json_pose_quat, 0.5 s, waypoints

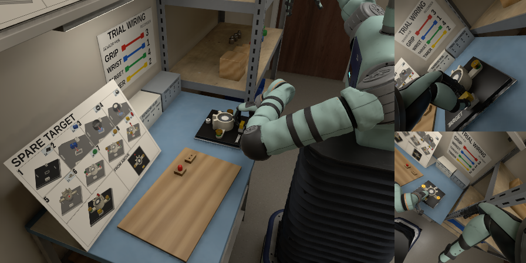R 267 -184 434, -34 7 -94, 92 -19 -34, 81, tips 13 -10 103, 18 89 104, 3 90 105. L 406 -24 52, 13 -1 -99, -99 2 -13, 9, tips 13 -27 105, 19 -48 106, 5 -49 105. Base. Camera 274 894 712, 26 -75 -61, -95 -32 0
{"right": {"position": [0.267, -0.184, 0.434], "rotation": [0.136, -0.764, -0.621, 0.110], "gripper": 0.081, "thumb": [0.013, -0.010, 0.103], "index": [0.018, 0.089, 0.104], "middle": [0.003, 0.090, 0.105]}, "left": {"position": [0.406, -0.024, 0.052], "rotation": [0.044, -0.698, 0.713, -0.049], "gripper": 0.009, "thumb": [0.013, -0.027, 0.105], "index": [0.019, -0.048, 0.106], "middle": [0.005, -0.049, 0.105]}, "base": [0.000, 0.000, 0.000]}

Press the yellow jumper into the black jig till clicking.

{"right": {"position": [0.267, -0.184, 0.433], "middle": [0.003, 0.089, 0.105]}, "left": {"position": [0.406, -0.025, 0.052], "gripper": 0.000, "thumb": [0.014, -0.047, 0.098], "index": [0.018, -0.037, 0.102], "middle": [0.005, -0.042, 0.101]}}
